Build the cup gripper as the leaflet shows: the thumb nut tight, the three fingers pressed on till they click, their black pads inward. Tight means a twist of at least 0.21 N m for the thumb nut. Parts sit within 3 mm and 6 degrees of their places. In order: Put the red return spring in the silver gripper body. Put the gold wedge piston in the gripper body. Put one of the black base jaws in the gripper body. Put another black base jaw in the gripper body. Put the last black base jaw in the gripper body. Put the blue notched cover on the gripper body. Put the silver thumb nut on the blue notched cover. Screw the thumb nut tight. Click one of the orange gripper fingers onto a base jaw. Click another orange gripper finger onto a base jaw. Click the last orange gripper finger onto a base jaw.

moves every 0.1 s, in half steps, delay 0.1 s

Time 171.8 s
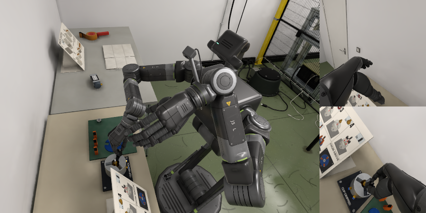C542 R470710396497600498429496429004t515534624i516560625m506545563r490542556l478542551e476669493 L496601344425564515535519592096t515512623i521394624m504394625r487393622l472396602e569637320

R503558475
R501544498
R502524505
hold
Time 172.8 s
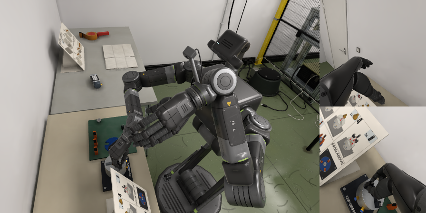C542 R470721388496600496429495430004t515534624i516560625m506545563r490542556l478542551e477674486 L496601344425564516535519592096t515512623i521394624m504394625r487393622l472396602e570637320

hold
hold
hold
R502498501503500499500
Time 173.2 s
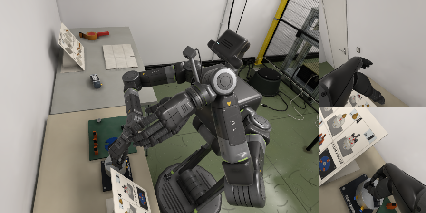C542 R470721389496600496429495430004t515534624i516560625m506545563r490542556l478542551e477674487 L496601344425564516535519592096t515512623i521394624m504394625r487393622l472396602e570637320

R502498501507498499500
R503500499510496498500
R502506501
R501510503
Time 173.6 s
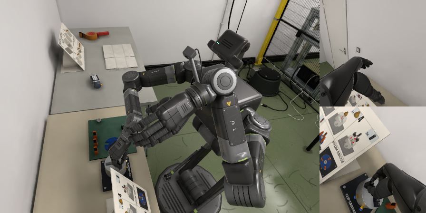C542 R470721388497600501430499429004t515534624i516560625m506545563r490542556l478542551e477673485 L496601344425564516535519592096t515512623i521394624m504394625r487393622l472396602e570637320

R501510503502500501500
R502510501
R504510500
R504510500
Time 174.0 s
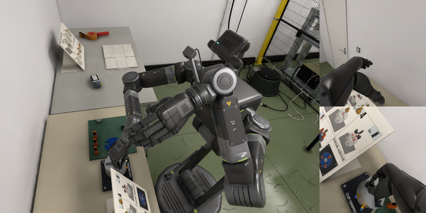C542 R470723388497600502430500429004t515534624i516560625m506545563r490542556l478542551e477674484 L496601344425564516535519592096t515512623i521394624m504394625r487393622l472396602e570637320

R502508501
R501506503
hold
hold
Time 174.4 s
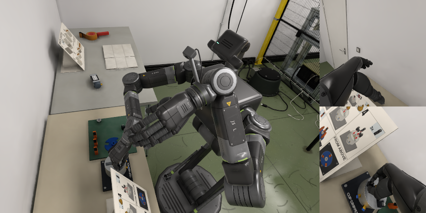C542 R470726388497600502430500429004t515534624i516560625m506545563r490542556l478542551e478675484 L496601344425564516535519592096t515512623i521394624m504394625r487393622l472396602e570637320

Ri501492497r500501500
R502498501t501504499i501496499
R502500501t500499500i500501500r500499500
R502498501r500499500
Rt500498500i500501500
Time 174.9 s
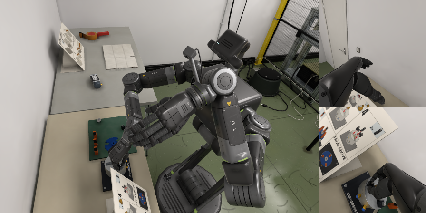C542 R470726388497600502430499429005t515533624i516562625m506545563r490542556l478542551e478676484 L496601344425564516535519592096t515512623i521394624m504394625r487393622l472396602e570637320

R501496503t500498500i500502500
R501492503500498500500t500497500i500503500
R501474507501492503500t500495500i499505500m500498503r500499502l500499501
R501454516502484505500t500495500m500499507r500499506l501498505
R501444549506466510500m500501506l501499504e488456556
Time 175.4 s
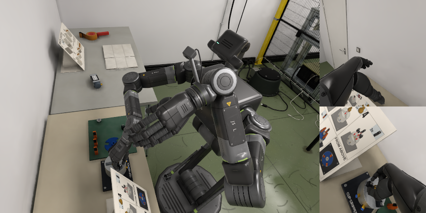C542 R470723389496600502432499426011t515528624i515566625m506543565r490541557l478541551e477675485 L496601344425564516535519592096t515512623i521394624m504394625r487393622l472396602e570637320

R501448585511450514500m500500504l500500504e491450591
R498464613511442519500m500500502r500500502l500499504e502460623
R499480624511442519500m500500502r500500502l501499504e516470637
R500498629508446520500m500500502r500500502e530474644
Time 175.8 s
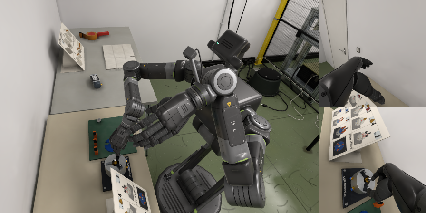C542 R470714405484599505459499409015t515526624i515568625m507543570r490540563l478539557e476667500 L496601344425564516535519592096t515512623i521394624m504394625r487393622l472396602e570637320

R500506629506446519500m500500502r500500502e544480642
R500514629505448518500m500500502r500500502l500500501e560484643
R499520624502448519500m500500502e571486633
R500526623500450518500m500500502
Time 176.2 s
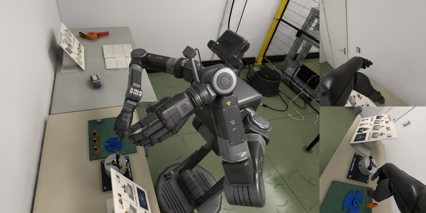C542 R469716430470595501494499400015t515526624i515568625m507543572r490540565l479539560e484663528 L496601344425564516535519592096t515512623i521394624m504394625r487393622l472396602e569637320

R499530620498450517500
R499532611498454517500
R498536599497458516500
R498540590497458514500
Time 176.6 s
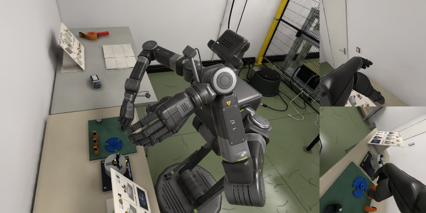C542 R468722452461591489526499403015t515526624i515568625m507543574r490540566l479539560e500660550 L496601344425564516535519592096t515512623i521394624m504394625r487393622l472396602e570637320

R496544585496458513500
R497548579494458513500
R498554568493462514500
R498560550494464513500
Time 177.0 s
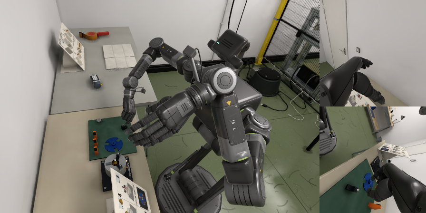C542 R467731468458587474551499414015t515526624i515568625m507543574r490540566l479539560e511658558 L496601344425564515535519592096t515512623i521394624m504394625r487393622l472396602e570637320

R500548527496474509500
R500526509497486505500
hold
hold
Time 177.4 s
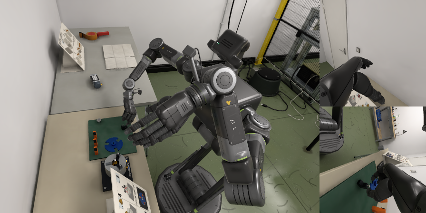C542 R467739473457584465563500422015t515526624i515568625m507543574r490540566l479539560e512659559 L496601345425564515535519592096t515512623i521394624m504394625r487393622l472396602e569637320

hold
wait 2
R502498496
hold
R502498496
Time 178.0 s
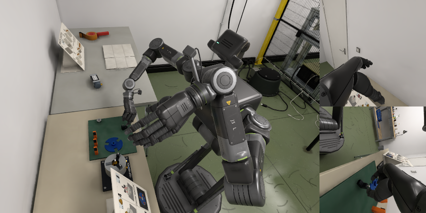C542 R467739472457584466563500422015t515526624i515568625m507543574r490540566l479539560e511659559 L496601344425564515535519592096t515512623i521394624m504394625r487393622l472396602e569637320

hold
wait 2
R495512493501500498500
R487526489501502498500
R485532486
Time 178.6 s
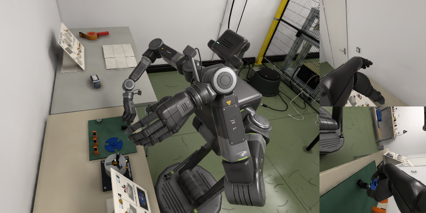C542 R466741471458584466562500422015t515526624i515568625m507543574r490540566l479539560e509661557 L496601345425564515535519592096t515512623i521394624m504394625r487393622l472396602e569637320

R486528489
R491516491
hold
hold
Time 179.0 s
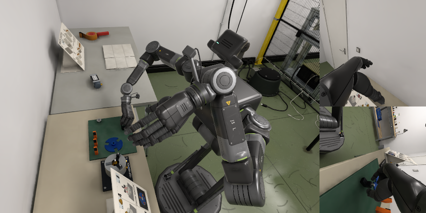C542 R464745469458584466562500422015t515526624i515568625m507543574r490540566l479539560e507663555 L496601344425564515535519592096t515512623i521394624m504394625r487393622l472396602e569637320

hold
Rt500504500i500495500
Rt500510500i501490500
Rt501502500i501498500
Rt501507498i501494498m500500498r500500498l500500498
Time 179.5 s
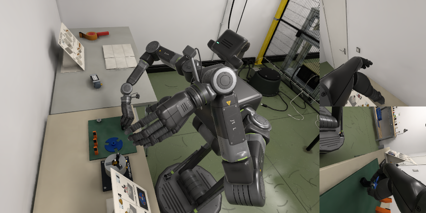C542 R464745469458584466562500422006t515531624i515562625m507543574r490540566l479539560e507663555 L496601344425564515535519592096t515512623i521394624m504394625r487393622l472396602e569637320

Rt501511497i501490497m500500497r500500497l501500497
Ri501490497m500500497r500500497
Rm500500497r500500497l501501497
Rm500500497r500500497
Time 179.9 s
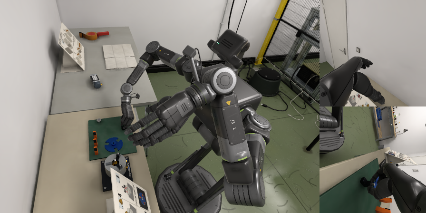C542 R464745470458584466562500422003t515534624i516560625m507543571r490540563l479539557e507663555 L496601344425564515535519592096t515512623i521394624m504394625r487393622l472396602e569637320

R501488494m500500497l501500498
R500468487500504500500m500500497r500500497l500500498
R497444465498508499500
R497428438498512499500m500500497r500501497l500500498
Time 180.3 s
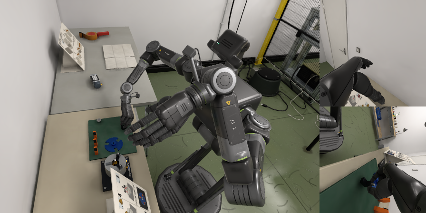C542 R463741468457584467561500421003t515533624i516560624m507544567r490540559l479540554e507662555 L496601344425564515535519592096t515512623i521394624m504394625r487393622l472396602e569637320

R494424412498512499500e468490475
R491426395500512500500m500500497l500501498e452490461
R489432390500514500500e443492448
R490436388498514499500m500501498r500501499e438486436
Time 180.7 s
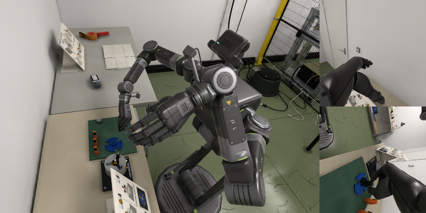C542 R462728451455584470554499416003t515534624i516560624m507544564r490541557l479540552e502661551 L496601344425564515535519592096t515512623i521394624m504394625r487393622l472396602e569637320

R491442386496514498500e437482429
R491444386498514499500r499501499l500501499e438486421
R490450384498514499500e440484413
R489454381497514501500
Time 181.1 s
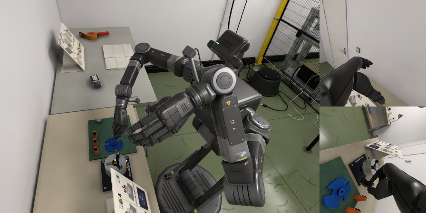C542 R459717429453584473546498411004t515534624i516560624m507545563r490542556l478541551e489658537 L496601344425564515535519592096t515512623i521394624m504394625r487393622l472396602e569637320

R489462381497514501500
R491466378498516499500
R492488385498516499500
R492516394496518500500
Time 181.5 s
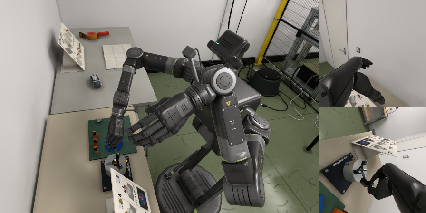C542 R457711406451584477538497407004t515534624i516560624m507545563r490542556l478542551e479656517 L495601344425564515535519592096t515512623i521394624m504394625r487393622l472396602e569637320

R493542423496514500500
R497552461498508499500
R500544491
R503524504
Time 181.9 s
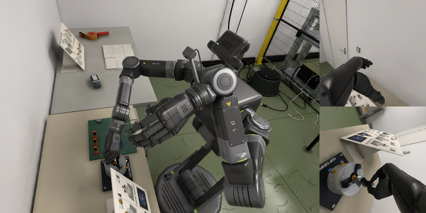C542 R455718392450584480530496405004t515534624i516560624m507545563r490542556l478542551e475661501 L496601344425564516535519592096t515512623i521394624m504394625r487393622l472396602e569637320

hold
R501498503499502502500
hold
hold
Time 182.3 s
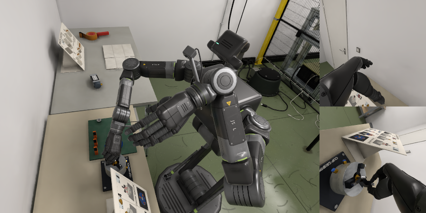C542 R455720393449584480530495405004t515534624i516560624m507545563r490542556l478542551e476663501 L496601344425564515535519592096t515512623i521394624m504394625r487393622l472396602e569637320

hold
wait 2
R502498505
hold
hold
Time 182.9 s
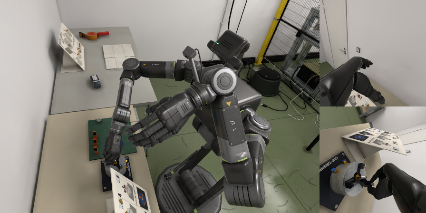C542 R455720393449584480530495405004t515534624i516560624m507545563r490542556l478542551e476664501 L496601344425564516535519592096t515512623i521394624m504394625r487393622l472396602e569637320

hold
R502496501501500498500
R500498500504504495500
R499498497508508493500
R501504498
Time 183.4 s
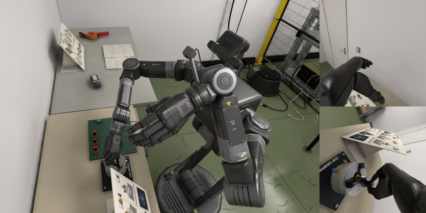C542 R455720393450585481529496404004t515534624i516560624m507545563r490542556l478542551e476663501 L496601344425564516535519592096t515512623i521394624m504394625r487393622l472396602e569637320

R501506498504504497500
R502510501
R502510501
R501512503
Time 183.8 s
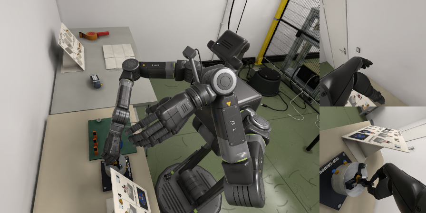C542 R455722393452586486526498403004t515534624i516560624m507545563r490542556l478542551e475663498 L496601344425564516535519592096t515512623i521394624m504394625r487393622l472396602e569637320

R499510502
R499508502
R500508500
hold
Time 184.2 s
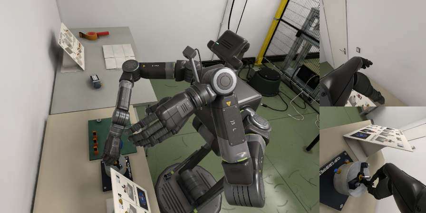C542 R455724393452586486526498403004t515534624i516560624m507545563r490542556l478542551e476665498 L496601344425564516535519592096t515512623i521394624m504394625r487393622l472396602e569637320

hold
hold
R502500501t501506498i501495498r500501500
Rt500501500i500499500r500501500
Rt500499500i500501500r500499500
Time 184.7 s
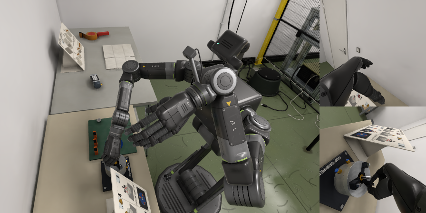C542 R455725393452586486526498403004t515534624i516560624m507545563r490542556l478542551e476665498 L496601344425564516535519592096t515512623i521394624m504394625r487393622l472396602e569637320

R502498501t500499500i500501500r500499500
R502496501t500498500i500502500
R501492503t500498500i500503500
R501478503501508498500t500492500i500507500m500500502r500499502l500499501
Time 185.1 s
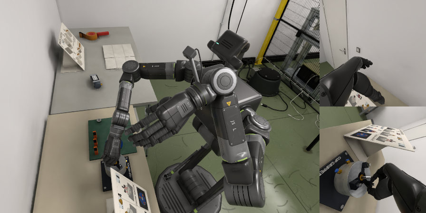C542 R455725393452586486526498403007t515531624i516562625m507545563r490542556l478542551e476665498 L496601344425564516535519592096t515512623i521394624m504394625r487393622l472396602e569637320

R502462505501518494500t500490500i499509500m500499506r500499506l501498505e498480499
R502454514503536486500i499508501m499500507l500499504e498478499
R500458527502552479500m499500506l501498504e499482506
R501472538500562473500m499500506r500500502l501499504
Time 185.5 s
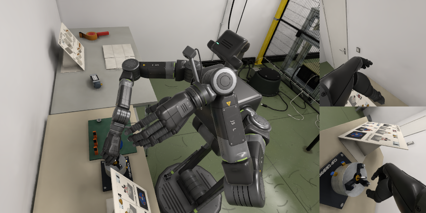C542 R455720394454589492514498401020t515522624i515571625m507544568r490541561l478540555e475662498 L496601344425564516535519592096t515512623i521394624m504394625r487393622l472396602e570637320

R500482547498564472500i500501500m500500502r500500502l501499504
R500492551495564473500m500500502r500500502
R500500555493564474500m500500502r500500502
R501506558490564475500m500500502r500500502
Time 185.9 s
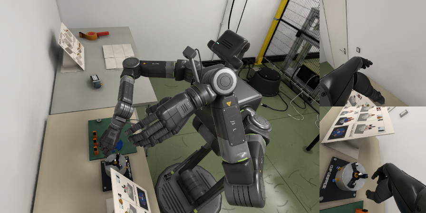C542 R455716403471596506472498404023t515521624i515573625m506544572r490541564l479539559e476662501 L496601344425564516535519592096t515512623i521394624m504394625r487393622l472396602e570637320

R500510560487564476500
R501516563484564479500e512516544
R501518563481566480500e514516549
R501520563478564481500e517520548
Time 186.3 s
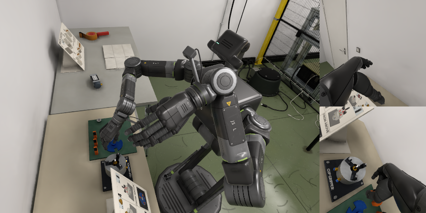C542 R456719414490599506434498425023t515521624i515574625m506544574r490541565l479539559e478666509 L496601344425564516535519592096t515512623i521394624m504394625r487393622l472396602e570637320

R502524563477564482500e520524550
R502528563476564486500e523526549
R503530562476564490500e524526547
R502532561474564494500
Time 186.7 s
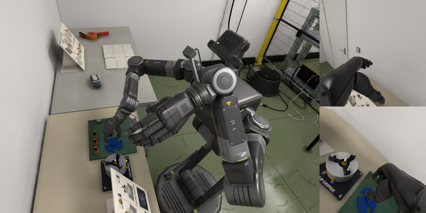C542 R456724426502600492408499460023t515521624i515574625m506544574r490541565l479539559e481670519 L496601344425564516535519592096t515512623i521394624m504394625r487393622l472396602e570637320

R502534559473564496500
R504536555472564498500
R504540551471564499500
R505542545471564504500
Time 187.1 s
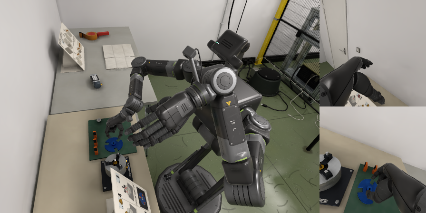C542 R456731438497596472400499507023t515521624i515574625m506544574r490541565l479539559e488678529 L496601344425564516535519592096t515512623i521394624m504394625r487393622l472396602e569637320

R502544537474564507500e515538501
R501542521478556509500
R498536508483544507500
R500520500491526505500
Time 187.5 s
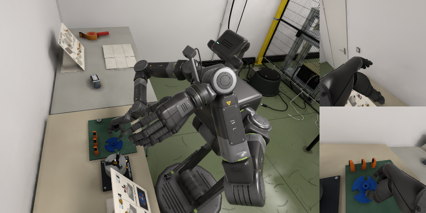C542 R456739443481590461409499542023t515521624i515574625m506544574r490541565l479539559e490683529 L496601344425564515535519592096t515512623i521394624m504394625r487393622l472396602e569637320

R500506500496510503500
hold
hold
hold
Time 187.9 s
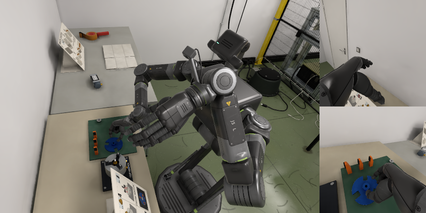C542 R455741443475588460415499552023t515521624i515574625m506544574r490541565l479539559e491687527 L496601344425564516535519592096t515512623i521394624m504394625r487393622l472396602e569637320

R499514493501500498500
R494528486
R493536483
R494530486
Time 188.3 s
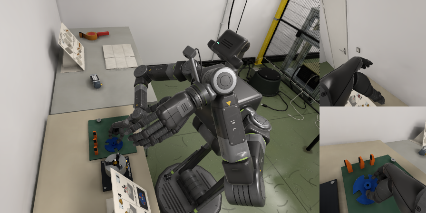C542 R454745442476588460415500552023t515521624i515574625m506544574r490541565l479539559e490688525 L496601344425564515535519592096t515512623i521394624m504394625r487393622l472396602e569637320

R497518492
hold
hold
R502498501
hold
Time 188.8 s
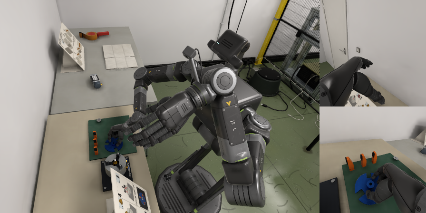C542 R454749440476588460415500552023t515521624i515574625m506544574r490541565l479539559e491691523 L496601344425564515535519592096t515512623i521394624m504394625r487393622l472396602e569637320

Rt500505500i500494500
Rt500510500i500489500
Rt500503500i500496500
Rt500507499i501492498m500500498r500500498l500501498
R502488501i501496498m500500497r500500497l501500497
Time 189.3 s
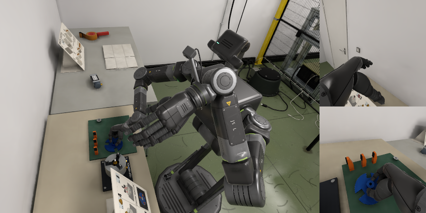C542 R454748440476588460415500552014t515527624i515567626m506544574r490541565l479539559e491691523 L496601344425564515535519592096t515512623i521394624m504394625r487393622l472396602e569637320

R502470501m500500497l501500497
R502442496498498499500i500497500m500500497r500500497l501500498e488474505
R502418492498496499500m500500497r500500497l500501498e484464506
R505404480500494500500t501505499i500495499m500500497e480462495
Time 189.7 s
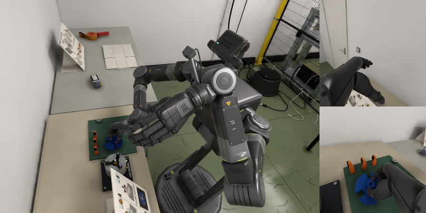C542 R454742440476588460414501552012t515528624i515566625m506544570r490541562l479539556e490689523 L496601344425564515535519592096t515512623i521394624m504394625r487393622l472396602e569637320

R510400465500490500500t501506499i501493498m500500497r500501498l500501498e478468481
R513404446500488500500t501507499i501492498m500500497r500501498l500501498e474474463
R517414433500486500500t501509498i501492498m500500497r500501497l500501498e470480448
R519422420501484503500t501510498i501491498m500500497l500501498e471484432
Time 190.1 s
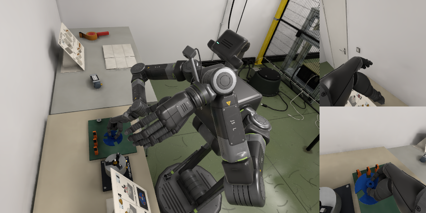C542 R455723432479588458411501546011t515528624i515565625m506544566r490541559l479541553e486682520 L496601344425564515535519592096t515512623i521394624m504394625r487393622l472396602e569637320

R521434412502484501500r500501498e471486422
R521446406500484500500t502511497i502489497m500501498l500501499e476490417
R523460402500482500500r500501499e480492413
R523478402499482502500e488496416
